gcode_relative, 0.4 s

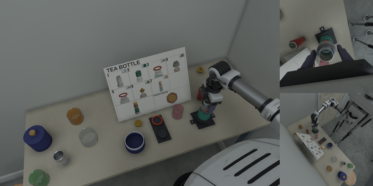R 610 -324 138, 0 0 -100, -97 23 0, 69. Base. Camera 199 126 951, 59 -18 -79, -36 -93 -6

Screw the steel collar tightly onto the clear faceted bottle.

G91 G1 X0.5 Y0.6 Z-0.4 A-0.1 B0.0 C24.6 S69.2
